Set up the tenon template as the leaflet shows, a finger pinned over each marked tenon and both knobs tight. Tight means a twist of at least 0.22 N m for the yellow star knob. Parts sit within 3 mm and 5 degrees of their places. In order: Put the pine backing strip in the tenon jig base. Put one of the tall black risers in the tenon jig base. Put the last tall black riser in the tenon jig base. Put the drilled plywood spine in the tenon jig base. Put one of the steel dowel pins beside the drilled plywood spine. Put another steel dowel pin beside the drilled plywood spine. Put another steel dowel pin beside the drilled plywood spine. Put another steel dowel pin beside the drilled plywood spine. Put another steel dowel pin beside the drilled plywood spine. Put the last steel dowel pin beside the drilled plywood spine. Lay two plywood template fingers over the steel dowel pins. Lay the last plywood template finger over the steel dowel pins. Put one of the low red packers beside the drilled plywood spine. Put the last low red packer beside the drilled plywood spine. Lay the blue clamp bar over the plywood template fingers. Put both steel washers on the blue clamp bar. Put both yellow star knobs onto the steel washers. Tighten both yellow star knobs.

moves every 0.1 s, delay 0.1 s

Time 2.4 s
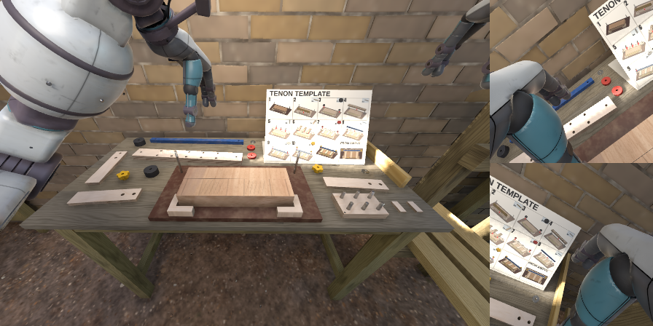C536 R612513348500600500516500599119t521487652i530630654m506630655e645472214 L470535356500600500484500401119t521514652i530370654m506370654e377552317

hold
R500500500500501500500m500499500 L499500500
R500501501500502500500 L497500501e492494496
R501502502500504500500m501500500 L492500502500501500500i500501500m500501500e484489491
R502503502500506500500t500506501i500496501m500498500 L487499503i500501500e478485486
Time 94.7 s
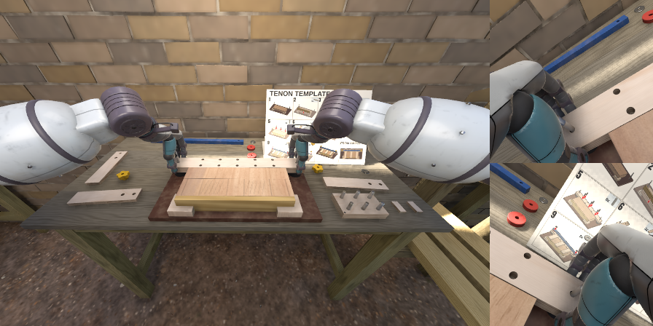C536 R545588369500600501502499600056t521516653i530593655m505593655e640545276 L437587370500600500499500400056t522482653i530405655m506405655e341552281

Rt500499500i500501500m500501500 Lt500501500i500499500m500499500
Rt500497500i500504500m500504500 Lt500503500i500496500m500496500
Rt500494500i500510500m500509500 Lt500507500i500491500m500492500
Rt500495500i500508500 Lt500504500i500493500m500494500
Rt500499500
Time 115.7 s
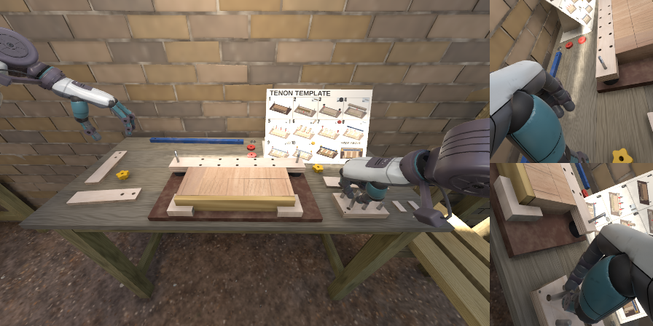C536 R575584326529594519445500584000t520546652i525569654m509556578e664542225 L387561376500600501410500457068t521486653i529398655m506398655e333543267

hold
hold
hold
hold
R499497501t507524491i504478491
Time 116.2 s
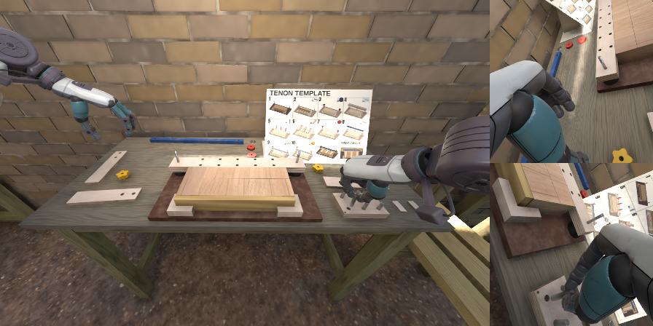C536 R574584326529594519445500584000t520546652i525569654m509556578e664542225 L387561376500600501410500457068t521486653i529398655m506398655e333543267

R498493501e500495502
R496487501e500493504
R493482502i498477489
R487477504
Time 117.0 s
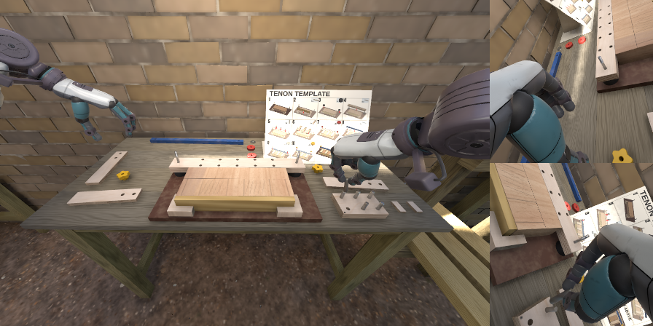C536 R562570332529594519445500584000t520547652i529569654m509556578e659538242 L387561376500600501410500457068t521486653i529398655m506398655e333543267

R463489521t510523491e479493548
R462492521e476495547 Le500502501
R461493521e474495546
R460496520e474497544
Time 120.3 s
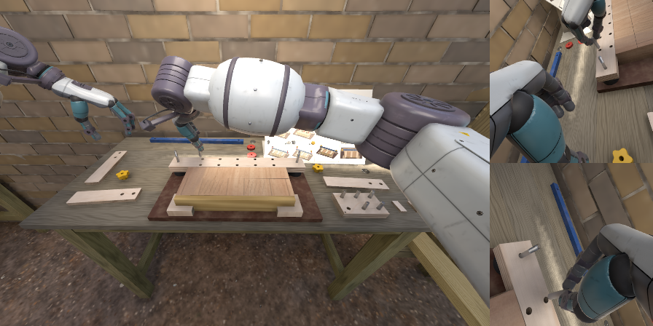C536 R458572375528594519445500583000t526546653i529569654m509556578e570533318 L387561376500600501410500457068t521486653i529398655m506398655e333543267

R501502499501500501500
R502502499502500501500
R502502499503500501500
R502503499503500501500
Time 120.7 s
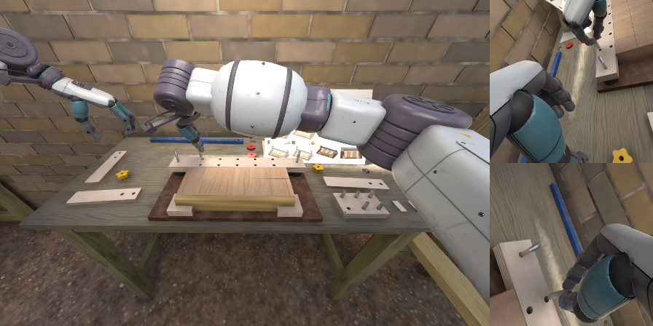C536 R459573375527594521445497583000t526546653i529569654m509556578e571533318 L387561376500600501410500457068t521486653i529398655m506398655e333543267

R502504498503500501500
R502503499503500501500
R502503499503500501500
R502502499
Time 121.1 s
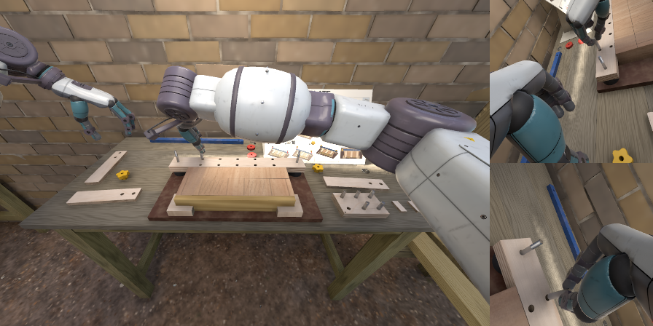C536 R460574374526593526445493583000t526546653i529569654m509556578e573535317 L387561376500600501410500457068t521486653i529398655m506398655e333543267

R502501499501500500500
hold
R500500500
hold
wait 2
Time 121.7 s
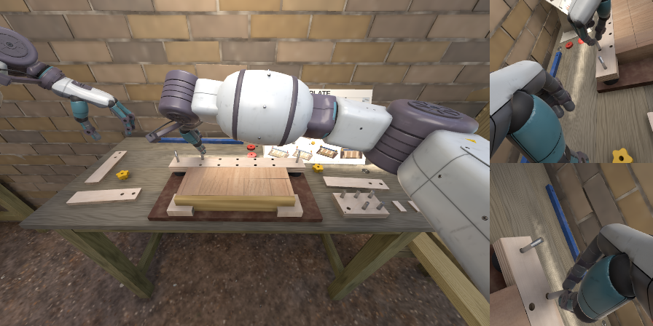C536 R460575374526593526445492583000t526546653i529569654m509556578e574535317 L387561376500600501410500457068t521486653i529398655m506398655e333543267

hold
R499500501
R498501501
hold
R500502500
R501502500
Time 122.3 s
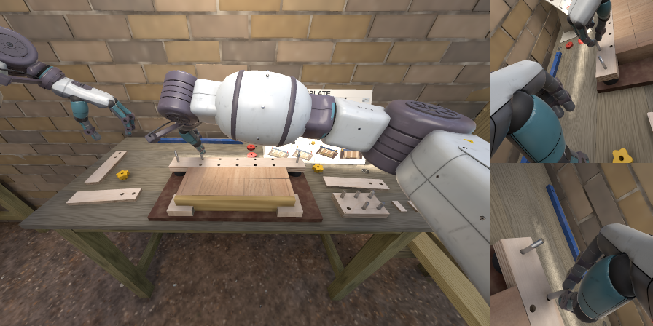C536 R460575374526593526445492583000t526546653i529569654m509556578e573536317 L387561376500600501410500457068t521486653i529398655m506398655e333543267

R500503500
R500503500
R500504500
R500504500
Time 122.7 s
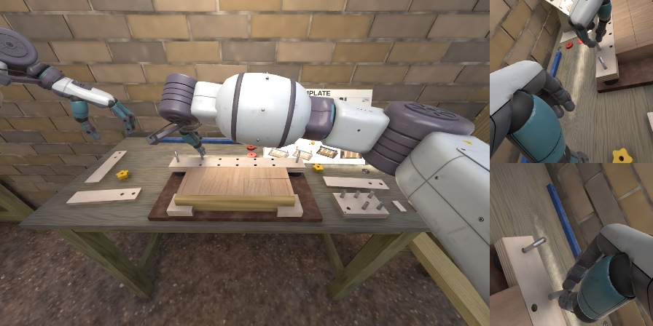C536 R460576374526593526445492583000t526546653i529569654m509556578e574536317 L387561376500600501410500457068t521486653i529398655m506398655e333543267

R500504499
R500503499
R500503500
R500504500
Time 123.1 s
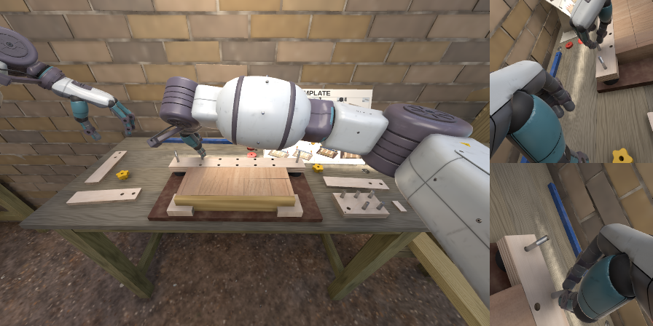C536 R460578374526593526445492583000t526546653i529569654m509556578e574537317 L387561376500600501410500457068t521486653i529398655m506398655e333543267

R500504500
R500504500e501499499
R500504500
R500503500
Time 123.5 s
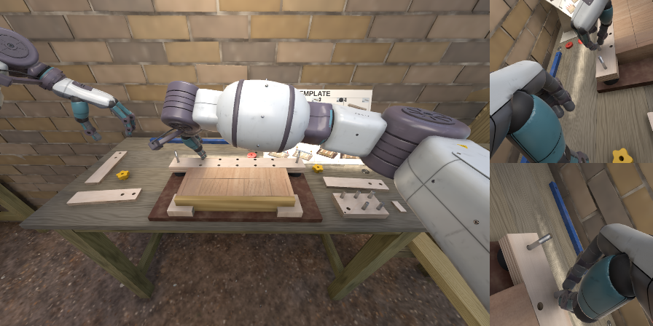C536 R460580375526593526445492583000t526546653i529569654m509556578e574538317 L387562376500600501410500457068t521486653i529398655m506398655e333543267

R500504500
R499505501
hold
R500500500
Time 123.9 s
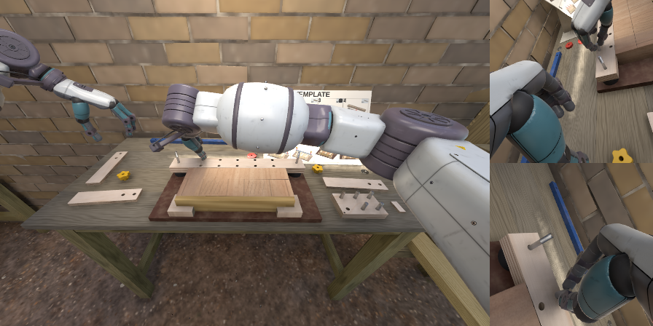C536 R459581375526593526445492583000t526546653i529569654m509556578e573539317 L387562376500600501410500457068t521486653i529398655m506398655e333543267

hold
R500501501
hold
hold
hold
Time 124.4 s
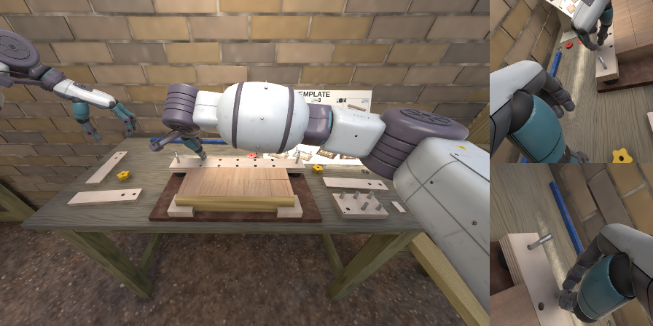C536 R459580375526593526445492583000t526546653i529569654m509556578e574539317 L387562376500600501410500457068t521486653i529398655m506398655e333543267

R500502500
R500503500
hold
R500504501
hold
R500505501
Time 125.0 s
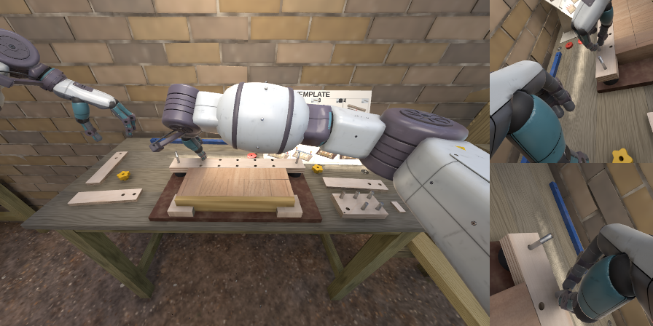C536 R459581375526593527445492583000t526546653i529569654m509556578e574539317 L387562376500600501410500457068t521486653i529398655m506398655e333543267

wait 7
R500503501
R500501501t506519493i500480491
Rt502506498i499494498
Rt500499500i501500500
Ri501501500
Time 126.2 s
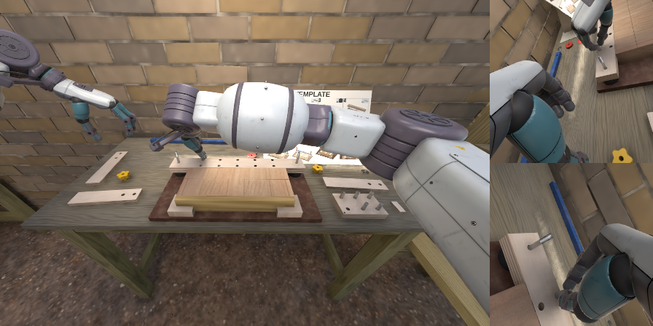C536 R459580375526593526445492583000t525545653i527570654m509556578e574539317 L387562376500600501410500457068t521486653i529398655m506398655e333543267

hold
Rt501500500i500501500
Rt500497500i500502500
Rt499493500i499507500m500499504
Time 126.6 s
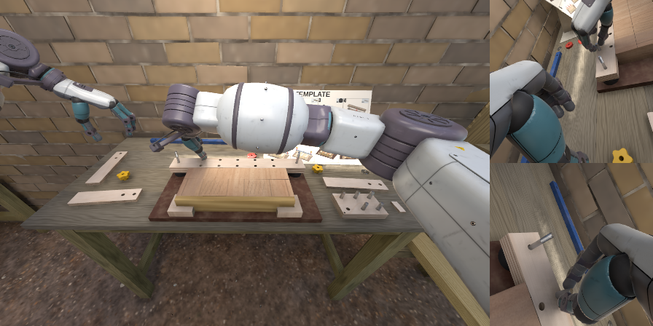C536 R459581375526593526445492583000t526543653i529572655m509556578e574539317 L387562376500600501410500457068t521486653i529398655m506398655e333543267

Rt497492500i496508500m500498508
Rt497495500m500498509
Ri496503500m500499509
Rt498500500m500500506
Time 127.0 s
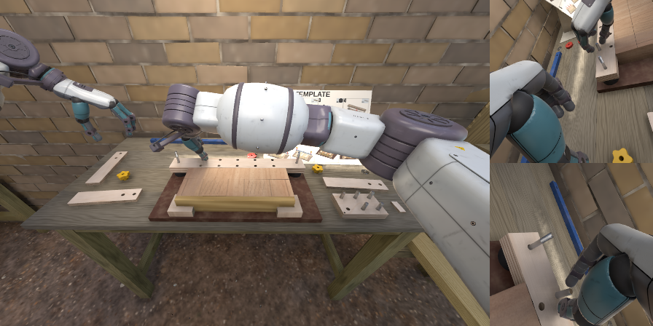C536 R460581375526593526445492583010t523536653i525580655m509554587e574539317 L387562376500600501410500457068t521486653i529398655m506398655e333543267

Rm500500503
Rm500501502
hold
hold
R500497500m500500501
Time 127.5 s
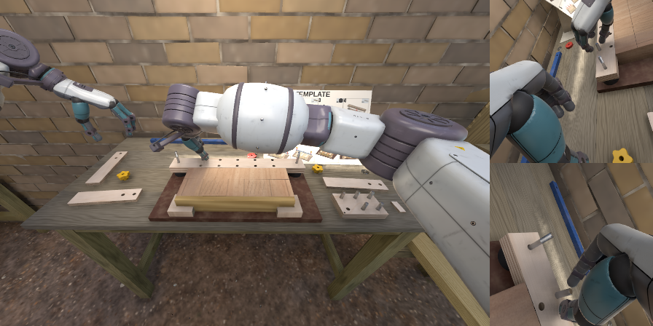C536 R460581375526593526445492583011t521536653i523580655m509554592e574539317 L387562376500600501410500457068t521486653i529398655m506398655e333543267

R500493500
R500486500
R502481499
R508477494e508485498
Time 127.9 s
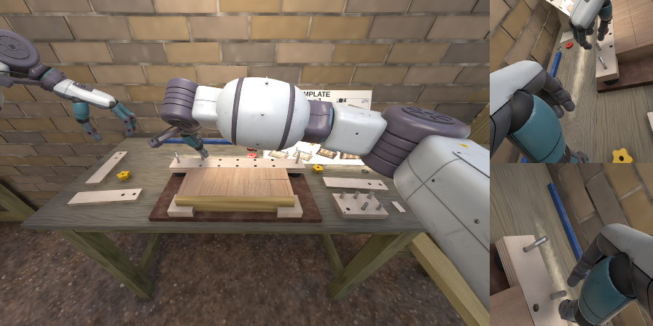C536 R460576375526593527445492583011t521536653i523580655m509554593e574537317 L387562376500600501410500457068t521486653i529398655m506398655e333543267

R517477489499500500500e517485495
R528481483499499500500e528490492
R536488480e537496489
R541496481e540500487
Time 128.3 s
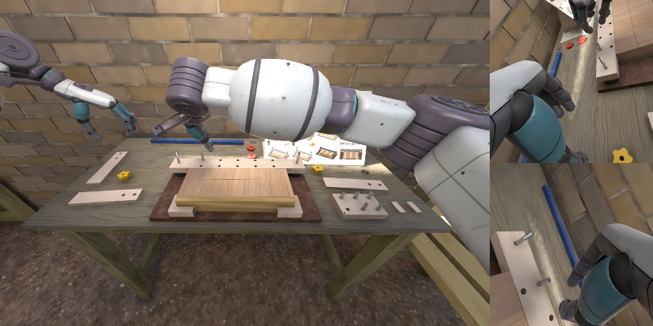C536 R470568368526593526444492583011t521536653i523580655m509554593e584533314 L387562376500600501410500457068t521486653i529398655m506398655e333543267

R542498483499500500500e541500484
R543500484e541502482
R543499484e541502481
R543501485e540503480
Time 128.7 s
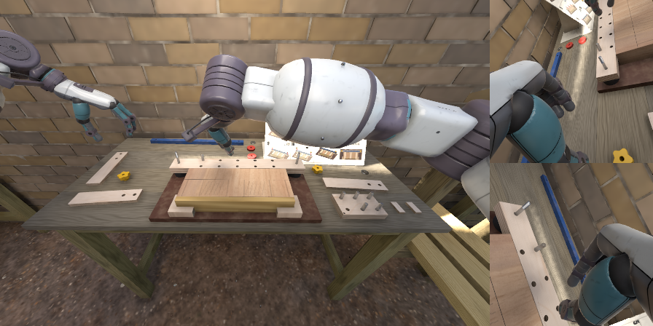C536 R487568361525593526444492582011t521536653i523580655m509554593e602534307 L387562376500600501410500457068t521486653i529398655m506398655e333543267

R543501487e539502478
R543500488e538502476
R543500487e537502474
R544499488e538502471
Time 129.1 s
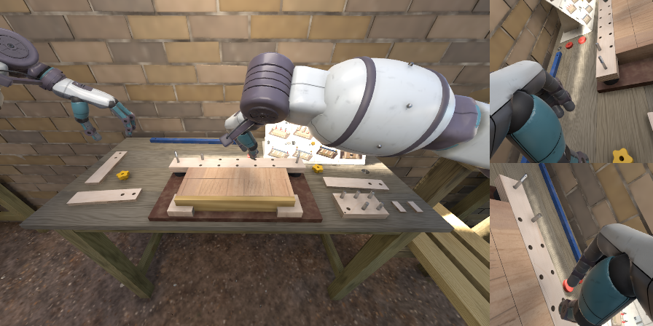C536 R505567356525593526444492582011t521536653i523580655m509554593e618534296 L387561376500600501410500457068t521486653i529398655m506398655e333543267

R545498489e538501468
R546499490e538502466
R546499490e537502464
R546500489e534503463
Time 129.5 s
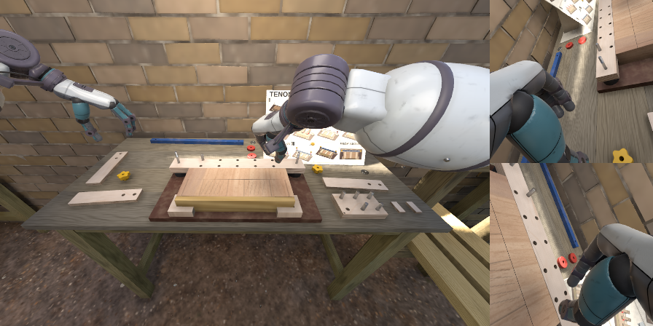C536 R524567351525593526444492582011t521536653i523580655m509554593e634536282 L387562376500600501410500457068t521486653i529398655m506398655e333543267

R545499489e533502461
R543500488e530502461
R542500488e527501460
R542502489e527502458
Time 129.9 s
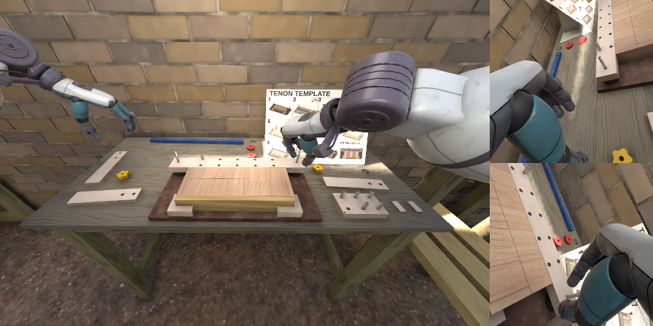C536 R542567346525593526444492583011t521536653i523580655m509554593e647536265 L387562376500600501410500457068t521486653i529398655m506398655e333543267

R544504490e526503455
R545509489e523506454
R544512489e522505452
R541518489
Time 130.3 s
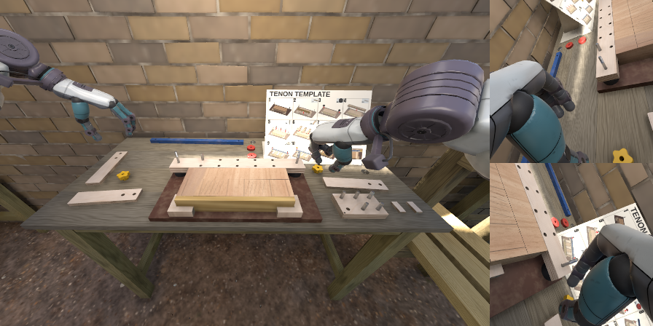C536 R560570341525593526444492583011t521536653i523580655m509554593e657538246 L387562376500600501410500457068t521486653i529398655m506398655e333543267

R537522490
R531525492
R524529494
R515530496
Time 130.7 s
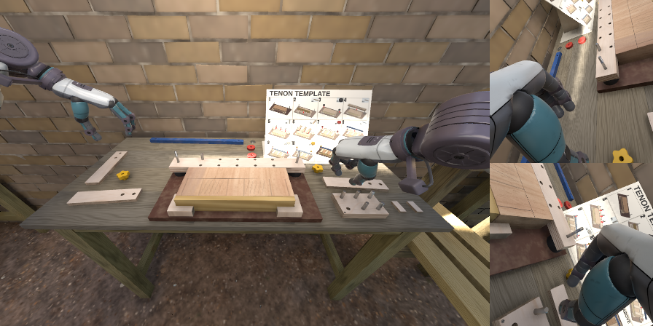C536 R573580338525593526444492583011t521536653i523580655m509554593e662542230 L387561376500600501410500457068t521486653i529398655m506398655e333543267

R507529497
R502524499
R500518500e500502498
R500512500
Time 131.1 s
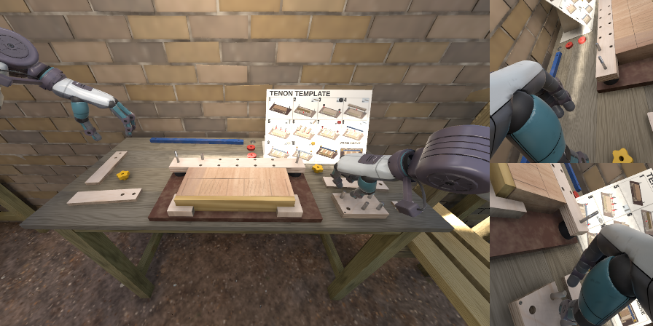C536 R575590337525593525444493583011t521536653i523580655m509554593e663545227 L387562376500600501410500457068t521486653i529398655m506398655e333543267

R500507499
R499505499
hold
hold
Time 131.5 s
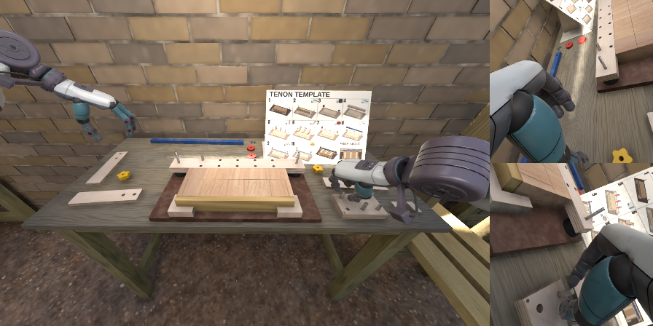C536 R575593337526593526444493583011t521536653i523580655m509554593e663546227 L387562376500600501410500457068t521486653i529398655m506398655e333543267

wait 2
Rt500502500i500497500
Rt500504500i500496500
Ri500496500
Rt500503500i501496500
Rt500503500i501496500
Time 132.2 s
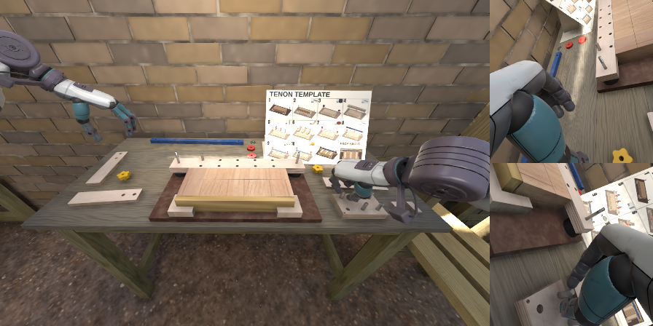C536 R575593337526593526444493583005t522539653i524576655m509554593e663545227 L387562376500600501410500457068t521486653i529398655m506398655e333543267

Rt500503500i501496500
Rt500503500i500496500
Rt500503500i500496500
Rt499503500i500496500
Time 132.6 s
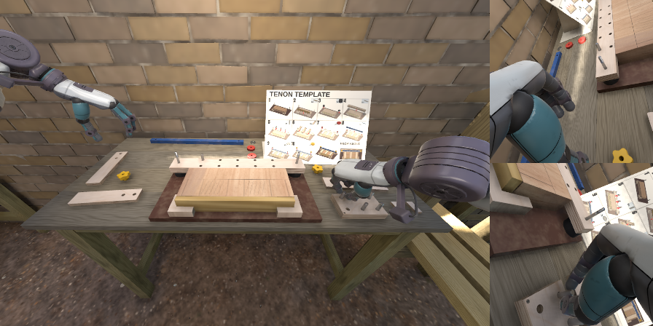C536 R575593337526593526444493583000t522543653i524572655m509554593e663546227 L387562376500600501410500457068t521486653i529398655m506398655e333543267

Rt500502499
Rt501508498i502491497m500500497
Rt502514495i503485494m500499496
Rt502516494i503484493
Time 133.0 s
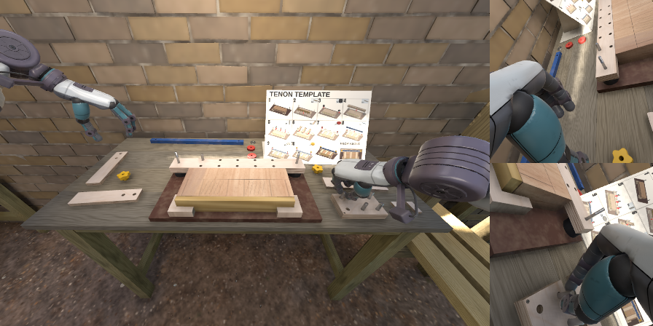C536 R575593337526593526444493583000t522544653i525569655m509554591e663546227 L387562376500600501410500457068t521486653i529398655m506398655e333543267

Rt502517495i503484494m500500496
Ri502484494m500500496
Rm500500496
Ri502483494m500500496
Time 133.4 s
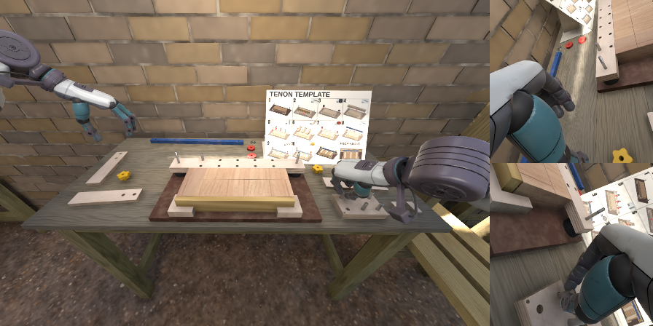C536 R575593337526593526444493583000t521545653i525569655m509554586e663546227 L387562376500600501410500457068t521486653i529398655m506398655e333543267

hold
R500499500m500500496
R500497500
R500495500t504516495m500501497
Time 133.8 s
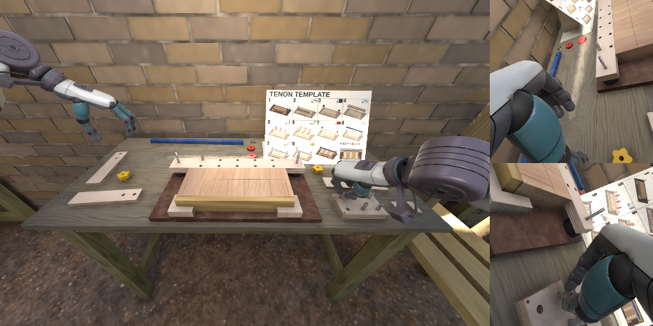C536 R575593337525593526444493583000t520545653i526569655m509554582e663545227 L387562376500600501410500457068t521486653i529398655m506398655e333543267

R501491500
R501484500
R499476500m500501499
R495468501
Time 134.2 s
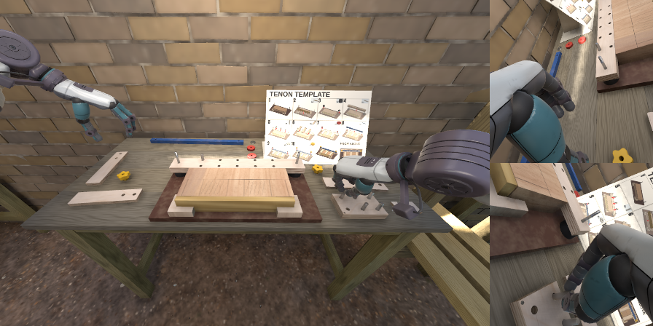C536 R575588337525593526444492583000t521545653i526569655m509555580e663544227 L387562376500600501410500457068t521486653i529398655m506398655e333543267

R487465504499500500500
R478466508e492488531
R469471510
R463476511
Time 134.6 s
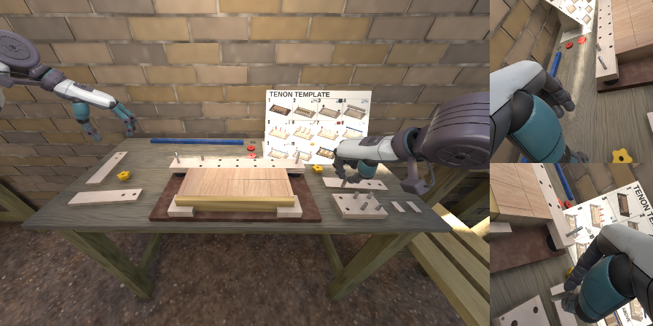C536 R569573339525593525444493583000t521545653i526569655m509556579e660539238 L387561376500600501410500457068t521486653i529398655m506398655e333543267

R459481510
R457486510t505516495e476492549
R456490509e475492547
R456494509e473493545
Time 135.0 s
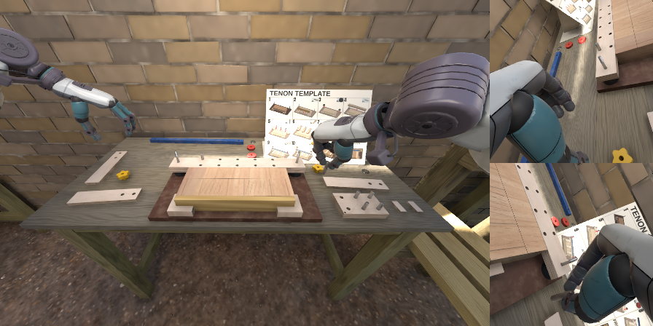C536 R552566344526593525444493583000t521545653i526569655m509556579e651536258 L387562376500600501410500457068t521486653i529398655m506398655e333543267

R456499509e472497544
R456500511e469497543
R455502511e468498542
R454499510e466495540
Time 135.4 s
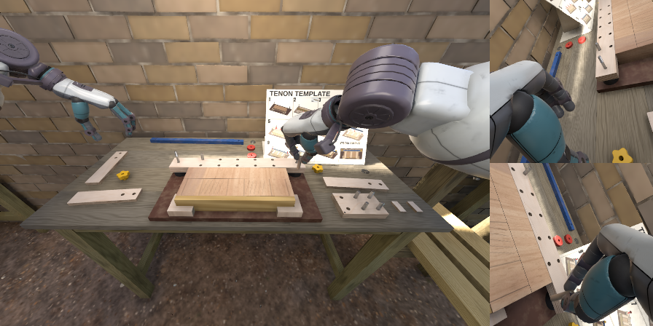C536 R533565348526593524444494583000t521545653i526569655m509556579e639535276 L387562376500600501410500457068t521486653i529398655m506398655e333543267

R454500509
R454499510t506517495i502484494
R454502510
R455502509e461496531
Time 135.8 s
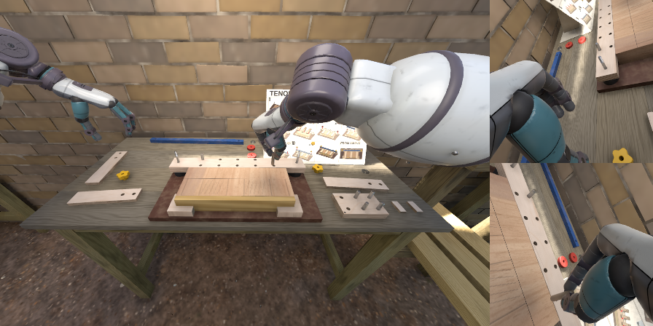C536 R514565352526593524444494583000t522545653i526569655m509556579e624534292 L387561376500600501410500457068t521486653i529398655m506398655e333543267

R455501509e461494529
R456499508e460494527
R456501508e459498525
R455498510e458496523
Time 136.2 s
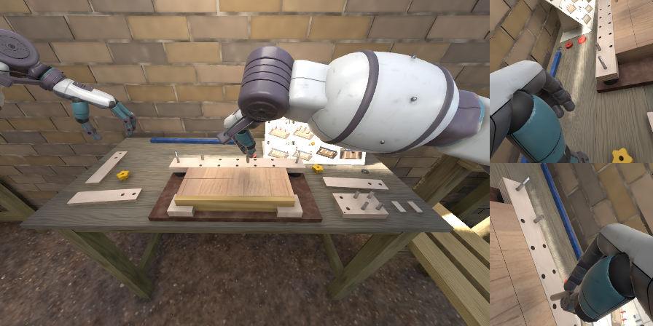C536 R496566356526593524444494583000t522545653i526569655m509556579e607531303 L387561376499600500410500457068t521486653i529398655m506398655e333543267

R455500510e457497522
R455503510e457499520
R457504512e459499517
R460506512e461501514
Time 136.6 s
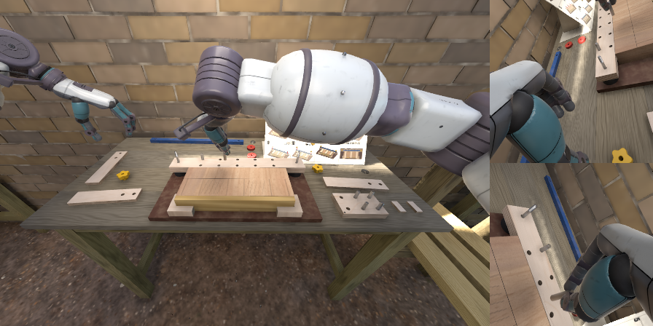C536 R477566360526593524444494583000t522545653i526569655m509556579e590531312 L387562376500600501410500457068t521486653i529398655m506398655e333543267

R466510511e467505511
R473513509e474506508
R479514507
R484512505
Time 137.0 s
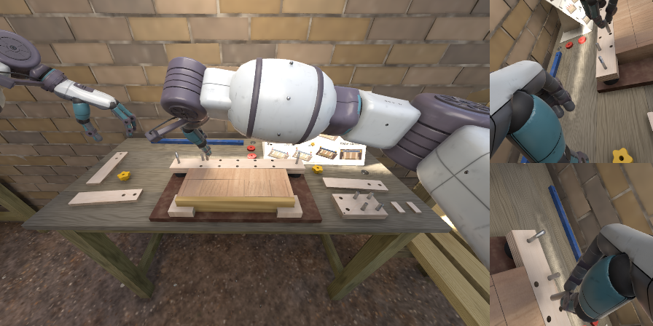C536 R464571365526593524444494583000t522545653i526569655m509556579e578533316 L387562376500600501410500457068t521486653i529398655m506398655e333544267

R488509503
R493506502
R496503502
hold
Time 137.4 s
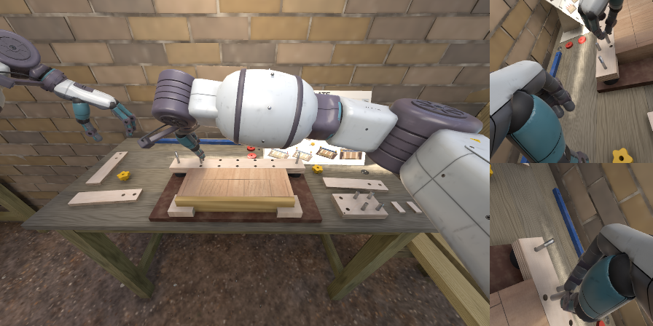C536 R459575366526593525444493583000t522545653i526569655m509556579e575535317 L387562376500600501410500457068t521486653i529398655m506398655e333543267

hold
hold
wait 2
R500500499t506517494
R500502497500500502500
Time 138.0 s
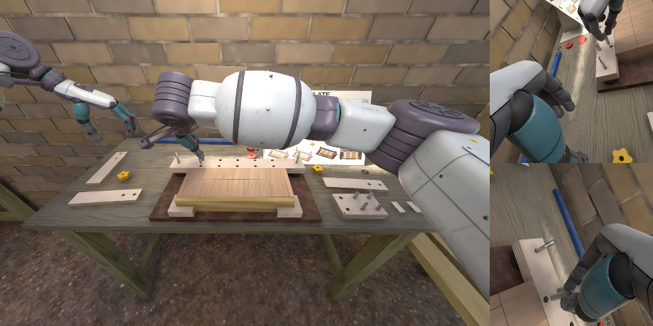C536 R459575366526593525444493583000t522545653i526569655m509556579e575535317 L387562376500600501410500457068t521486653i529398655m506398655e333543267

R500503497
R500505498
R500504499
R500503499
